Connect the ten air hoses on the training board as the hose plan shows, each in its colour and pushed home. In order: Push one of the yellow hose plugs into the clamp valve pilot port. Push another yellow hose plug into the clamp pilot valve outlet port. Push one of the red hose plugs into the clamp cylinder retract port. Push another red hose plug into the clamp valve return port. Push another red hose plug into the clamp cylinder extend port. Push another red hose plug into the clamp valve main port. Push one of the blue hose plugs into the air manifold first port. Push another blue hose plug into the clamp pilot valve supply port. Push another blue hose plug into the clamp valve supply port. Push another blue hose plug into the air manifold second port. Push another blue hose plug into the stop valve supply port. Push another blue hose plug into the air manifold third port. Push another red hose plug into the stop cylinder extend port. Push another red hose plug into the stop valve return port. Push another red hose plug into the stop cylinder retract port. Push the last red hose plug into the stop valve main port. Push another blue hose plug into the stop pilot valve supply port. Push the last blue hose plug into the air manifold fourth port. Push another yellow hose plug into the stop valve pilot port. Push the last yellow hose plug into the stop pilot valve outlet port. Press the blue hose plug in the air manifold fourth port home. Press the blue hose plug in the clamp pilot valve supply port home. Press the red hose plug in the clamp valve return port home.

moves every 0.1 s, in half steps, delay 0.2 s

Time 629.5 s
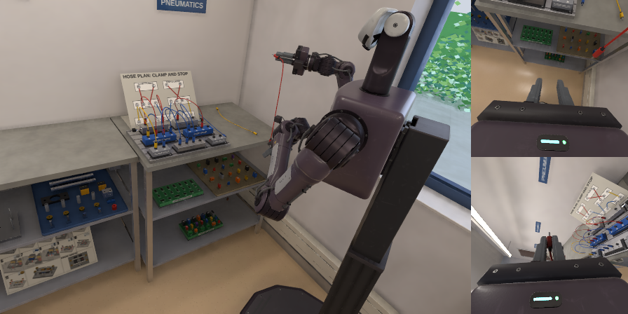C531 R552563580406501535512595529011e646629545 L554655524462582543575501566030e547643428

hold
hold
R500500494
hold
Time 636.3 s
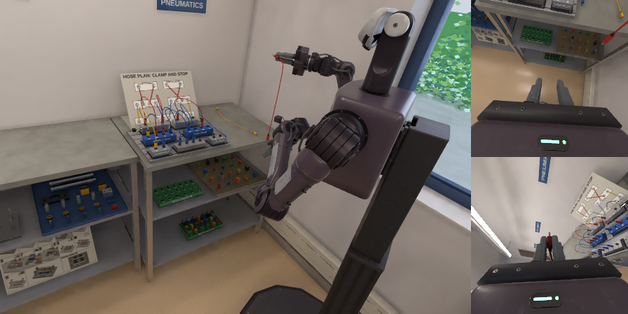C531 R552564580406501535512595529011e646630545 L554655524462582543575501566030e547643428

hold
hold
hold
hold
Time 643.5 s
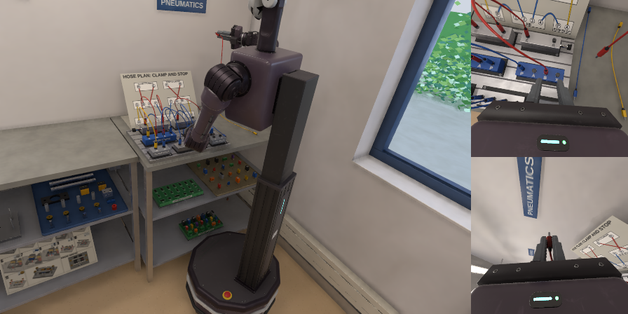C531 R484564670406501535512595529011e578630635 L486655614462582543575501566030e479643518

hold
hold
hold
hold
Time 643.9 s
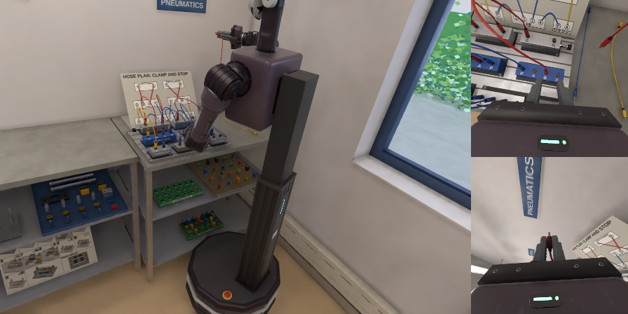C531 R484564670406501535512595529011e578630635 L486655614462582543575501566030e479643518

hold
hold
hold
hold
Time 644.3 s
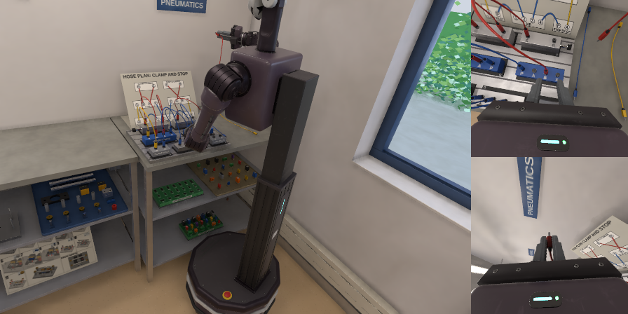C531 R484564670406501535512595529011e578630635 L486655614462582543575501566030e479643518

hold
hold
hold
hold
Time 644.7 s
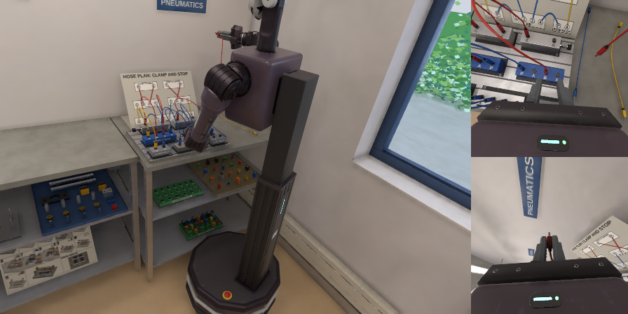C531 R484564670406501535512595529011e578630635 L486655614462582543575501566030e479643518

hold
hold
hold
hold
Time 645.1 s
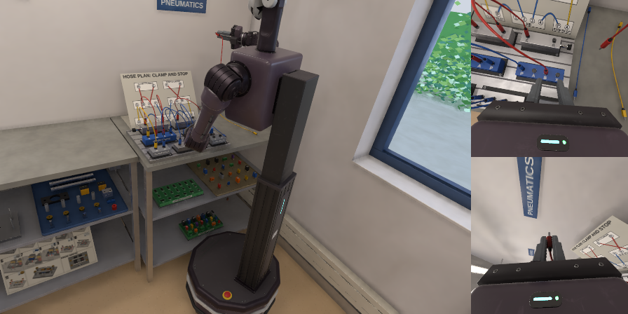C531 R484564670406501535512595529011e578630635 L486655614462582543575501566030e479643518

hold
hold
hold
hold
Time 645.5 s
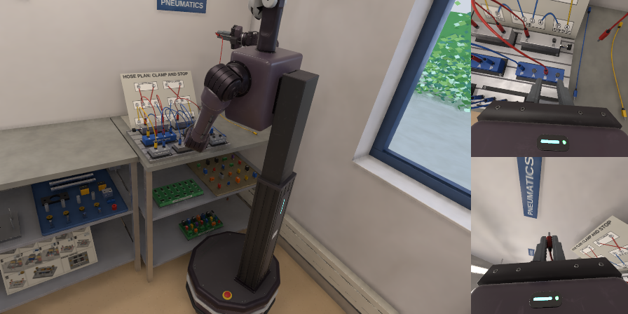C531 R484564670406501535512595529011e578630635 L486655614462582543575501566030e479643518

hold
hold
hold
hold
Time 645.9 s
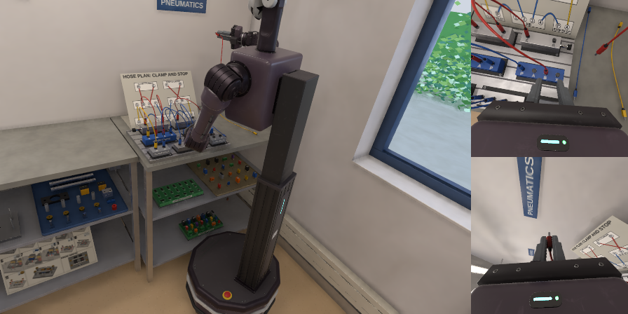C531 R484564670406501535512595529011e578630635 L486655614462582543575501566030e479643518

hold
hold
hold
hold
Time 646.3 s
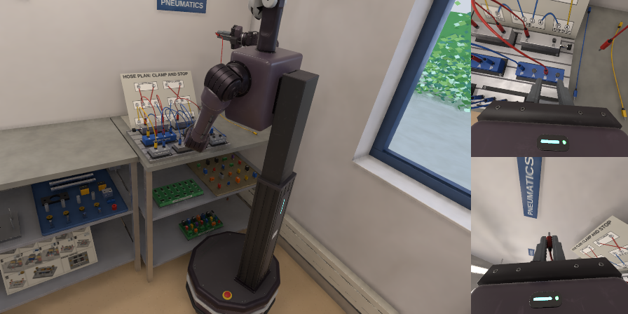C531 R484564670406501535512595529011e578630635 L486655614462582543575501566030e479643518

hold
hold
hold
hold
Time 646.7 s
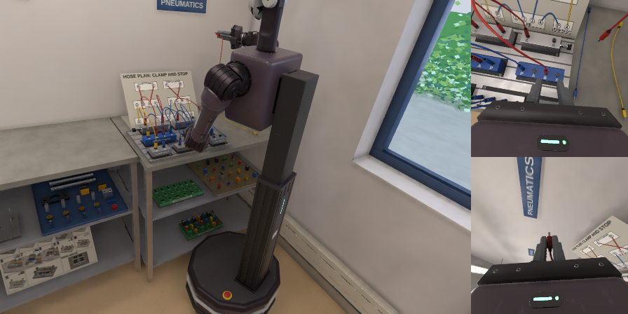C531 R484564670406501535512595529011e578630635 L486655614462582543575501566030e479643518

hold
hold
hold
hold
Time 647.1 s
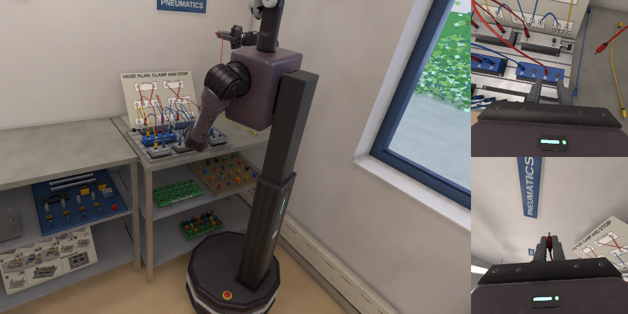C531 R484564670406501535512595529011e578630635 L486655614462582543575501566030e479643518

hold
hold
hold
hold
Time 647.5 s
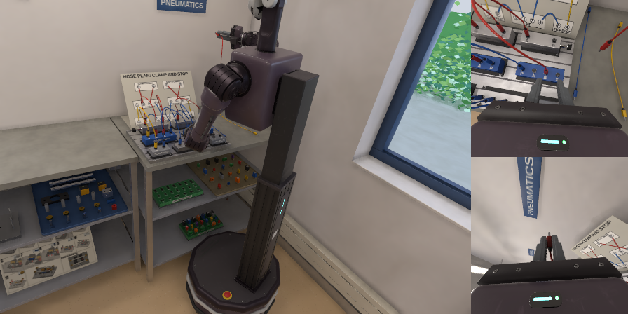C531 R484564670406501535512595529011e578630635 L486655614462582543575501566030e479643518

hold
hold
hold
hold
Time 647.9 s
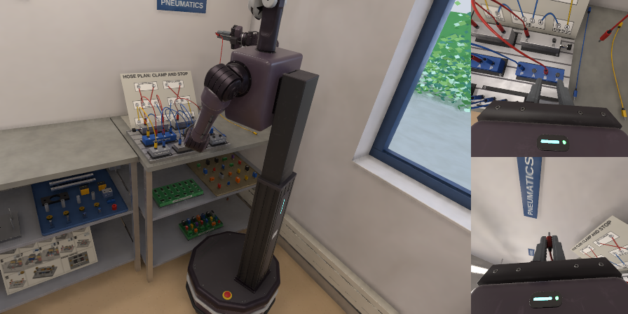C531 R484564670406501535512595529011e578630635 L486655614462582543575501566030e479643518

hold
hold
hold
hold
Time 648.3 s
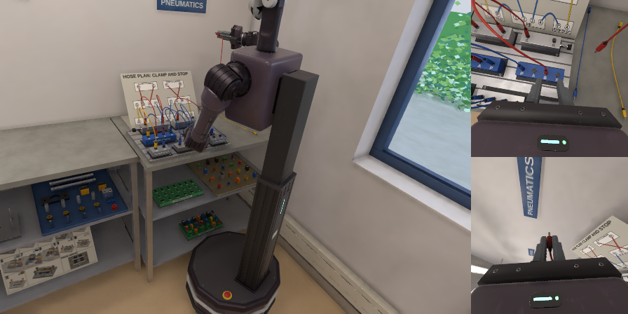C531 R484564670406501535512595529011e578630635 L486655614462582543575501566030e479643518

hold
hold
hold
hold
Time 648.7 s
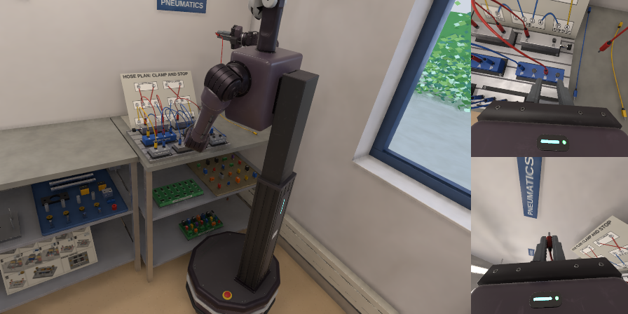C531 R484564670406501535512595529011e578630635 L486655614462582543575501566030e479643518

hold
hold
hold
hold
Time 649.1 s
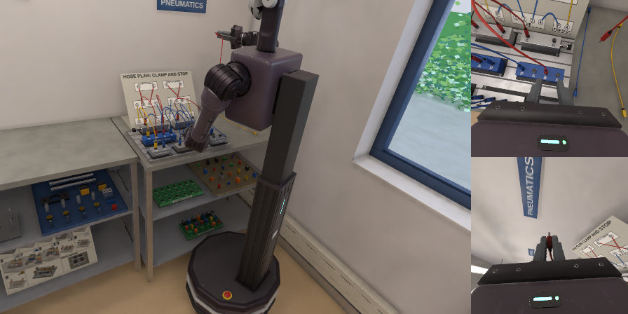C531 R484564670406501535512595529011e578630635 L486655614462582543575501566030e479643518

hold
hold
hold
hold
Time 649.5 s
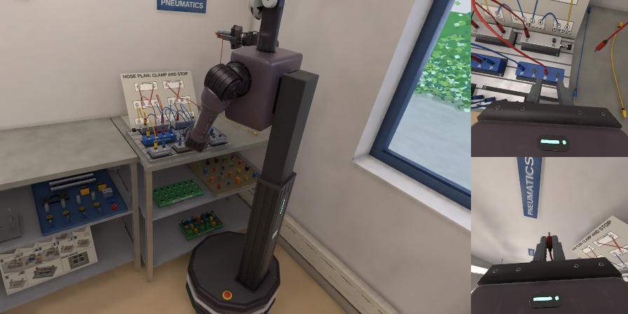C531 R484564670406501535512595529011e578630635 L486655614462582543575501566030e479643518

hold
hold
hold
hold
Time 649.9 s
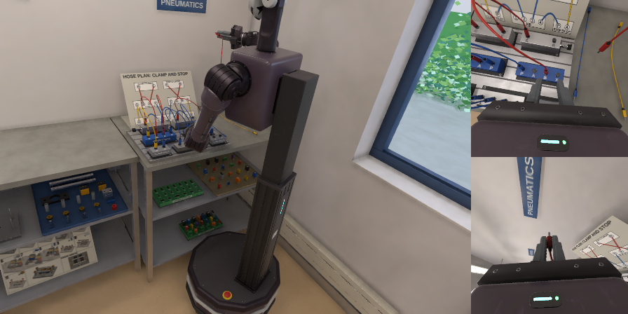C531 R484564670406501535512595529011e578630635 L486655614462582543575501566030e479643518

hold
hold
hold
hold
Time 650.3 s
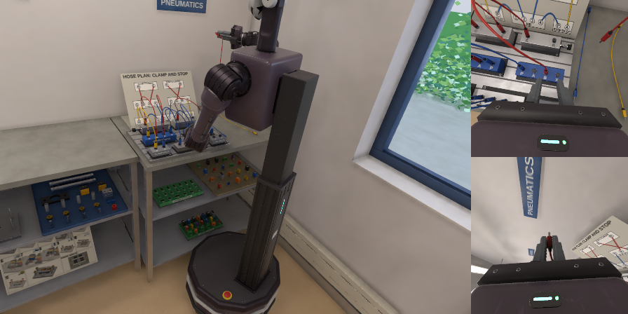C531 R484564670406501535512595529011e578630635 L486655614462582543575501566030e479643518

hold
hold
hold
hold
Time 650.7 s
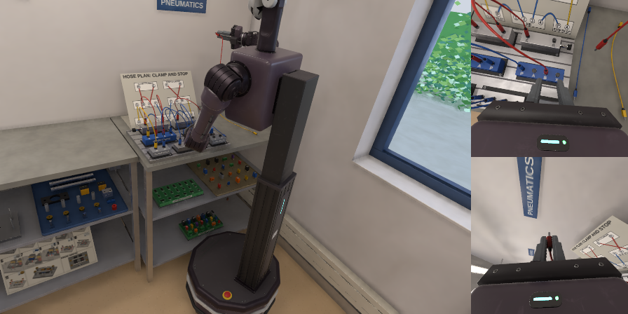C531 R484564670406501535512595529011e578630635 L486655614462582543575501566030e479643518

hold
hold
hold
hold
